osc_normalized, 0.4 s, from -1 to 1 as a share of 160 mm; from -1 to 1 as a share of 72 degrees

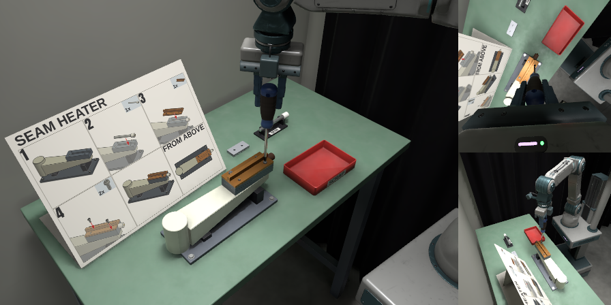R 454 260 275, 0 0 -100, -73 -68 0, 31. Camera -62 712 730, 62 -43 -66, -57 -82 -1

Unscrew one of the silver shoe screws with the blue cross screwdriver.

[0.005, 0.001, -0.031, -0.001, 0.003, -0.559, 0.61]
